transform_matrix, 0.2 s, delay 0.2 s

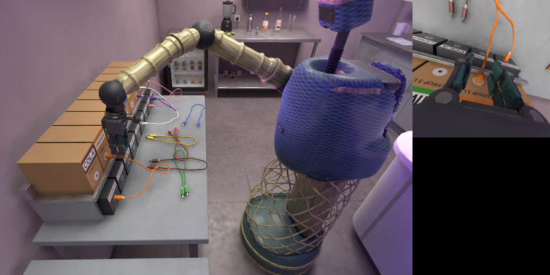R 908 66 1072, 13 -1 -99, 13 99 0, 40. Base. Camera 675 780 1637, -12 -78 -61, -99 15 1
matrix: -0.983 0.134 0.128 0.908 0.133 0.991 -0.015 0.066 -0.129 0.003 -0.992 1.072; gripper: 0.040
base: 0.000 0.000 0.000

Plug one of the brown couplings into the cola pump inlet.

matrix: -0.979 0.162 0.122 0.803 0.161 0.987 -0.017 0.023 -0.123 0.003 -0.992 1.080; gripper: 0.044
